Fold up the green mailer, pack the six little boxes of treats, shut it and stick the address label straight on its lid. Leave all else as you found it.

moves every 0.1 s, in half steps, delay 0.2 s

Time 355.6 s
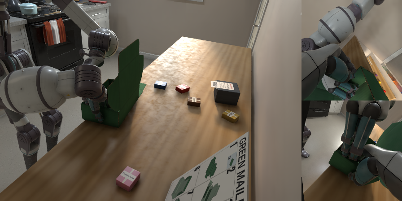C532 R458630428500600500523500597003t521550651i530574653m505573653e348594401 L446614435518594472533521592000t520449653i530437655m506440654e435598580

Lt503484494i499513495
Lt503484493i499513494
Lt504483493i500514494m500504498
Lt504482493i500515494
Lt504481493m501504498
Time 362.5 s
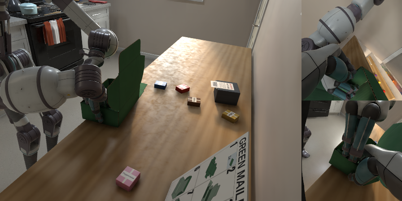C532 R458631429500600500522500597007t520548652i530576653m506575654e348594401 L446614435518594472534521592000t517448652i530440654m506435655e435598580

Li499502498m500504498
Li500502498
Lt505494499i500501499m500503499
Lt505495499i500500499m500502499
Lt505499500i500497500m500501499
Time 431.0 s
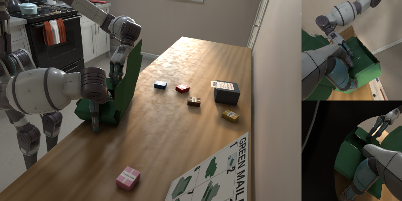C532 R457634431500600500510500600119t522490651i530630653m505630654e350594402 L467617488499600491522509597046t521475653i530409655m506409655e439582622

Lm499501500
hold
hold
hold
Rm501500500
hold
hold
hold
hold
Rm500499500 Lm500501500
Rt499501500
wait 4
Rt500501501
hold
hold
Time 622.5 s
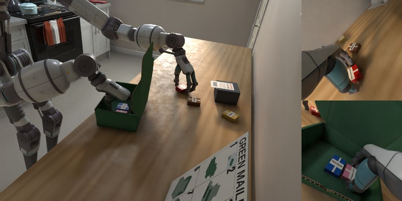C532 R476633438504600499598496483049t521522653i530591655m506591655e341611418 L553633511502600496440504580065t521486653i530401655m506400654e445583599

Rt500496500m500506500 Lt500496500i500505500m500505500
Rt500499500i500503500 Lt500496500i500505500m500505500
Lt500496500i500505500m500505500
Lt500495500i500505500m500505500
Lt500495500i500505500m500505500
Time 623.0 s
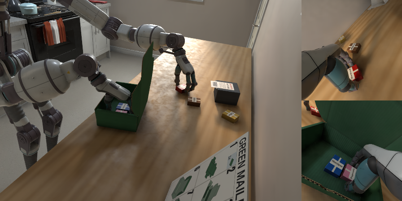C532 R476633438504600499598496483060t521518653i530598655m505598655e341611418 L553633511503600496440504580052t522480653i530409655m506408654e445583599

Lt500499500i500501500m500501500
Lt500494499i500503499m500501499
Lt500488498i500507498m500503499
Lt501485498i500509498m500504499
Lt501486498
Lt501485497i499510498m500506498
hold
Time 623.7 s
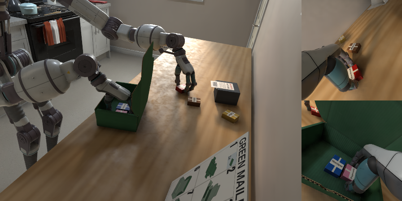C532 R476633439504600499598496483059t521518653i530598655m505598655e341611418 L553633511502600496440504580045t521477653i530412654m506411654e445583599

Lt501485498
hold
hold
R500472500t500497500i500503500m500503500 L488474505
R500442500t500494500i500506500m500506500 L474450511e499490538
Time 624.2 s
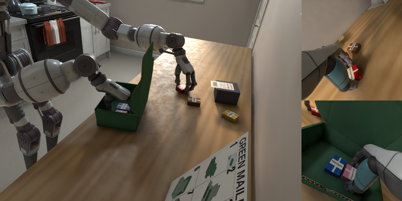C532 R476633438504600499598496483059t521518653i530598655m505598655e341611418 L553633511502600496440504580045t521477653i530412654m505412654e445583599

R500420500t500491500i500509500m500509500 L458440518
R495422497i500507500 L445450522500498500500
R489428483 L436464524501492503500
R485438465 L432470524499488502500
R481462444 L426478526499486502500
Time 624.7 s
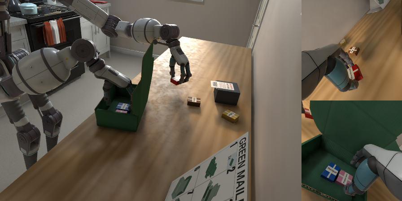C532 R475614437504600499598496483078t521509653i530607655m505607655e345606414 L542620516503600497437504578045t521477653i529412654m505412654e442583613

R478484428 L425480525501482503500
R474496422 L426480523501480503500
R475498420 L425482520499480502500
R481500419500498500500 L423482515500480500500
R487500420500496500500 L424482506502478501500
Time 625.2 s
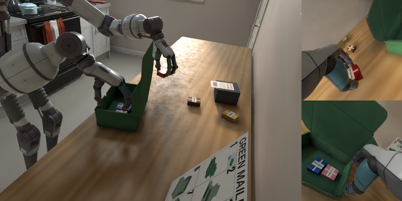C532 R469609419504600499598496483078t521509653i530607655m505607655e338602405 L522615522503600497425505566045t521477653i529412654m505412654e431587628

R492502420500496500500 L422484496501476503500
R499506419500494500500 L423486487501476503500
R504508418500494500500 L423488478502478501500
R509506418501492498500 L428488469502478501500
R511506417499492497500 L432490458501476503500
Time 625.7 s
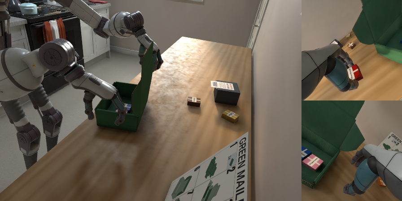C532 R468610397504600500599496488078t521509653i530607655m505607655e333596397 L501611521504600497413505549045t521477653i529412654m505412654e424592632

R513506418499492497500 L439490448502476501500
R514510421501492498500 L451492436502478501500
R515508419499492497500 L463494427502480501500e517526416
R515508419498492499500 L469496424502482501500
R515506419499490497500 L471496425502482501500
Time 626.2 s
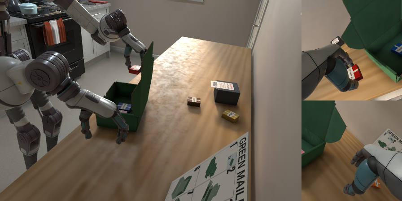C532 R471612375505600500600495496078t521509653i530607655m505607655e335590392 L487608507504600498405504530045t521477653i529412654m505412654e424600616

R514508421499490497500 L471496425500484500500
R517508420499492497500 L472498423500488500500
R518508421498494499500 L482498421
R520510422498494499500 L496500420e517498423
R523514426498494499500 L508502422
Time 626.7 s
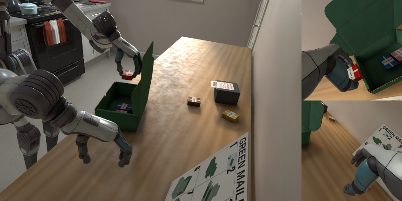C532 R476614354506600501600494504078t521509653i530607655m505607655e344582389 L479608486503600498402504518045t521477653i529412654m505412654e426605593

R524516427499494497500 L515510426500500500500
R529516427 L512530441
R532522429498498499500 L506552460
R536532440 L499568481e481516501
R536540451 L500570496
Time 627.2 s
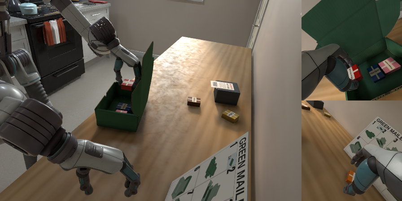C532 R483619334507600502599492509078t521509653i530607655m505607655e361571389 L482614469503600499402503518045t521477653i529412654m505412654e427605578

R528546470 L501566503
R519546486 L499558502
R510542494 L498544499
R505532496 L498532499
R503520499 L499518502
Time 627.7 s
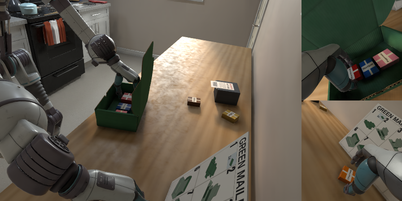C532 R489630326508600502599492509078t521509653i530607655m505607655e379557394 L482630468503600499402503518045t521477653i529412654m505412654e422610580

hold
R500502500 Lt500485497m501505499
L500502500
hold
hold
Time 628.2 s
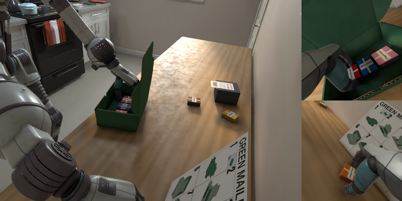C532 R489633326507600501599493509078t521509653i530607655m505607655e381556395 L482632468504600499402504518045t521477653i529412654m506412654e421610581

Rt500505500i500498500m500496500 Lt500492499i500505499m500502499
Rt500506500i500496500m500495500 Lt501500500i500500501m499500500
Rt500506500i500496500m500495500 Lt500501500i500499500m500499500
Rt500504500i500496500m500495500
Rt500504500i500496500m500495500 Lt500501500i500499499m501499500
Ri500495500m500495500 Li500499500m500499500
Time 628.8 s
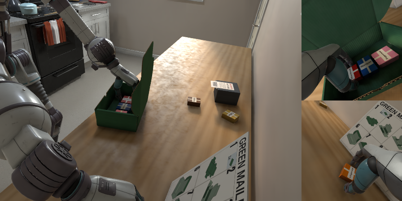C532 R489633326507600501599493509068t521515653i530604655m506602655e381556395 L482632468504600499402504518048t522479653i530411655m506410654e421610581

Rt500503500i500495500m500495500 Lt500505500i500495500m500495500
Rt500504500i500495500m500495500 Li500492500m500493500
Ri500495500m500495500 Lt500503500
Rt500504500i500495500m500495500 Lt500499500i500497500
Rt500504500i500494500m500495500 Lm500499500
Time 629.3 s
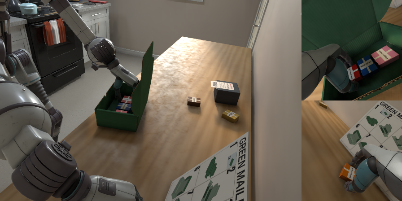C532 R489633326507600501599493509055t521520653i530596655m506594655e381556395 L482632468503600499402504518059t521484653i530404654m506404654e421610581

Rt500504500i500494500m500495500
Rt500499500i500494500m500499500
Rt500503499i500498499m500499499
R500500500t500510499i500496499m500497499
Rt501516498i500493499m500496499
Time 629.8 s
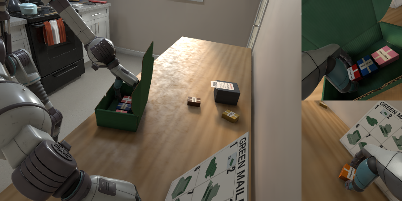C532 R489633326507600501599493509048t521521653i530589655m506589655e381556395 L482632468504600499402504518059t521482653i530403654m506403654e421610581

Rt501515498i500492499m500495499
Rt501515497i500490498m500493498
hold
Rt501515498i500490498
hold
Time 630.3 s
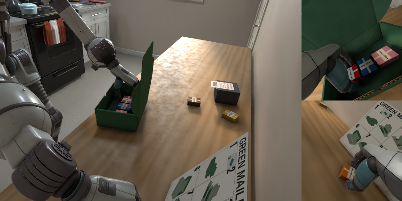C532 R489633326507600501599493509045t521524653i530589655m505589654e381556395 L482632468504600499402504518059t521482653i530403654m506403654e421610581

hold
R494484506 L500482500t500503500i500496500m500496500e510492499
R489468512 L500466500t500507500i500493500m500492500
R481462514 L500454500t500510500i500490500m500490500
R476460528 L497444501t500510500i500490500m500490500
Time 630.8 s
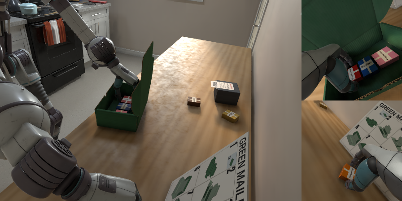C532 R488630327507600500599493509045t521523653i530589655m505589654e375562393 L482629468504600498402504518066t521485653i530399654m506399654e423609581

R470458545 L499428506
R469462561502502501500 L496428523e525480505
R470468570502504501500 L494438545
R474476577503506499500e429540493 L489462565
R478478577503506499500 L483482577
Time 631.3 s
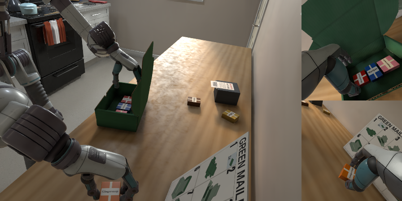C532 R481619340507600500599493507045t521523653i530589655m505589654e355577390 L481612473504600498402504518085t521495653i530389654m506389654e427605582

R481480576503506499500 L490492584497500501500
R482486579502508501500 L504498584495500502500
R484488578502508501500 L519502586494500503500e483496589
R485486576502508501500 L526506585494500503500
R484488578502508501500 L531508585492500502500
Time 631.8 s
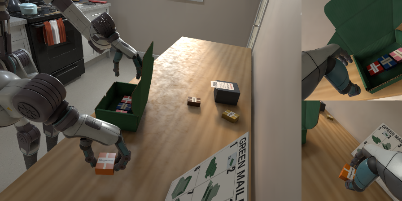C532 R476614361507600500600493500045t521523653i530589655m505589654e340585390 L481609495503600495402504518086t521495653i530389654m506389654e423606603

R485488581500508500500 L535506581490502501500
R483488580500508500500 L548504570490502501500e486480575
R482488579502508501500 L565506556490500501500
R483490577502508501500 L578508541489500503500
R484492575502508501500 L583510527490500501500
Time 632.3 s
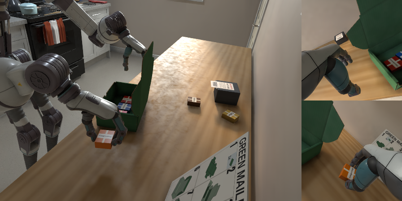C532 R470611384507600499599492491045t521523653i530589655m505589654e333591393 L494611515501599485402504519086t521495653i530389654m506389654e419602623

R487490577502508501500 L585510508490500501500
R488490580502508501500 L584512492491502500500
R492492580500506500500 L583508477493500501500
R499496581500504500500 L581508469494500499500
R508498580501504503500 L581506465496500498500
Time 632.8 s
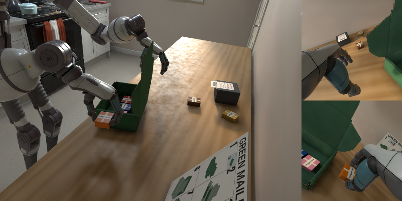C532 R467608403508600499599492485045t521523653i530589655m505589654e332597398 L515613515498598478402503520086t521495653i530389654m506389654e424599620

R516498579 L580506462e542484445
R521500578500500500500 L580506462
R524504577 L579510461
R527506576 L577510460
R526510574 L576508457
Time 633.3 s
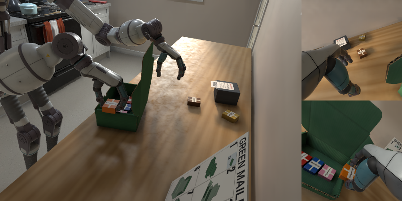C532 R472608425507600499598493483045t521523653i530589655m505589654e340603406 L536616506498597477402503520086t521495653i530389654m506389654e435595604

R521532553 L571512450
R512558527 L566512443
R505566507 L556514435
R502558501 L550516429
R498544499 L545524431
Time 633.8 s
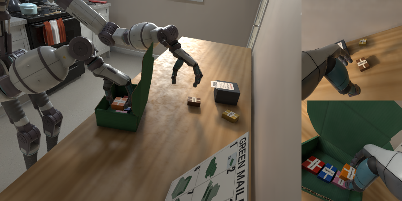C532 R476619436507600499598493483045t521523653i530589655m505589654e343608414 L555619493498597477402503520086t521495653i530389654m506389654e444588585

R498536499 L536532438
R500522500 L526538453
L516542467
L508540482
L500538491
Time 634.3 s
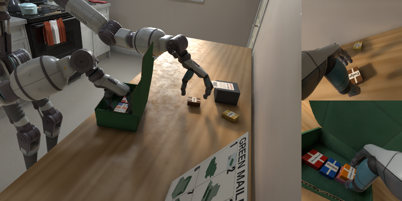C532 R476626436507600499598493483045t521524653i530589655m505589654e341610415 L564627479498597477402503520086t521495653i530389654m506389654e447582567

L500524496
hold
L501500498
L500500500
Rt501513498i500492498m501495499 Lt500498500i500502500m500501500
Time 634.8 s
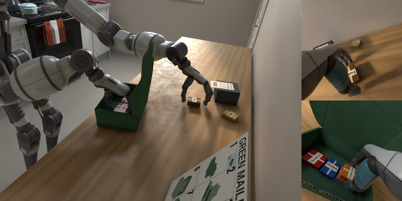C532 R476626436507600499598493483045t521524653i530589655m505589654e341610415 L564633478499597477402504520086t521495653i530389654m506389654e447583565

Rt500505499i500497499m500498499 L501502503t500494500i500505500m500505500
Rt500499500i500501500m499500500 L501506503t500494500i500506500e502498505
Rm500501500 L499506502t500495500i500506500m500505500
Rt500499500i500501500m500501500 Lt500495500i500505500m500505500
Ri500501500m500501500 Lt500496500i500505500m500505500
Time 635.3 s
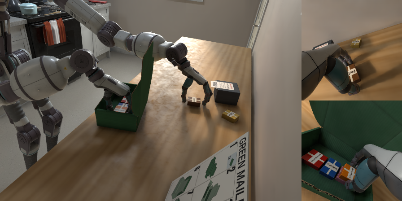C532 R476626436507600499598493483048t521522653i530590655m505590654e340610415 L564634478499597477402504520074t521489653i530395654m506394654e447583566

Rt500498500i500502500m500502500 Lt500496500i500505500m500505500
Rt500495500i500507500m500507500 Lt500496500i500505500m500505500
Lt500496500i500505500m500505500
Rt500498500 Lt500496500i500505500m500505500
Rm501501500 Lt500501500i500499500m500505500
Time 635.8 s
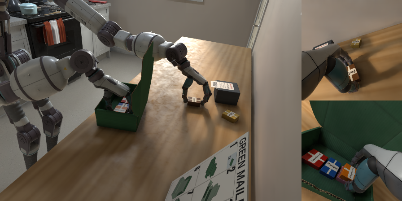C532 R476627436507600499598493483058t521518653i530597655m505596655e340610416 L564634478499597477402504520061t521483653i530403654m506401654e447583566

R500498500 L500500500i500499500m500505500
R500478500t500501500 L494482511t500496500i500503500m499500500
R500452500 L487458523t500488499i500507499m500500499
R497434501 L476444539t501483498i500510499m500502499
R493434501 L465450551m500504499
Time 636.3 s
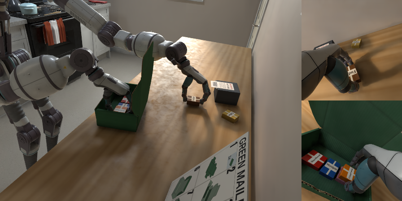C532 R476622436508600499598492483059t521518653i530598655m506598655e342609415 L563629480500597477402504519059t521483653i530404654m506404654e446584570

R485440494 L456464560i500510499m500506500
R476446482 L454468564i500511499
R468458467500498500500 L447474562e478520581
R462472454499496497500 L442478559
R460482448500494496500 L434482553
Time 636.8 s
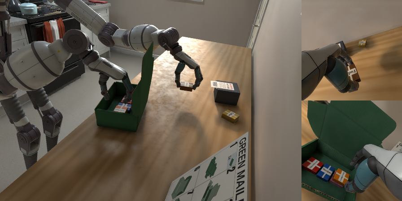C532 R471607432508600499598492484059t521518653i530598655m506598655e342604409 L551619496500597477402505519057t521482653i530405655m506404655e441590590

R457488445501492494500 L429484546
R457490445500490491500 L426484539
R456492446499490490500 L423486535501500503500
R454492452499488490500 L421488532e468514558
R451492452500488491500 L421490532
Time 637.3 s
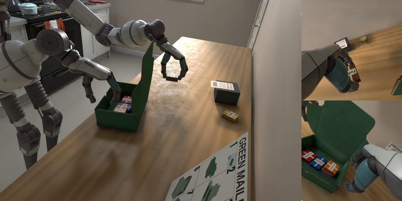C532 R460603418515599499598485491059t521518653i530598655m506598655e325601400 L532614508501597477402505519057t521482653i530405655m506404655e432596608

R450494454500488491500 L421490532501500503500
R450494454500490491500 L422490530
R451496457499492493500 L422490526
R457498462501492494500 L419494519501500503500
R464500471500494496500 L418494503e471508528
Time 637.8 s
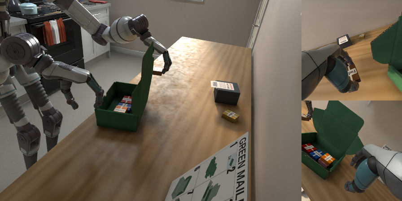C532 R447601406524597500597476501059t521518653i530598655m506598655e304595392 L511611516501597477402505518057t521482653i530405655m506404655e422600622

R472502476499496497500 L418496487
R484502484 L422494471501500503500
L427496458
L441496442
L454496429
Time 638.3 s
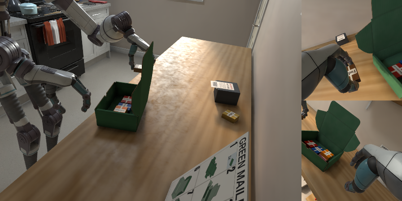C532 R441601401526597501596474505059t521518653i530598655m506598655e294591390 L490609511500597476402505518057t521482653i530405655m506404655e416604624

R500500500 L464498421e515516431
L469500419
L472498418
L472498418
L482498417e513508423
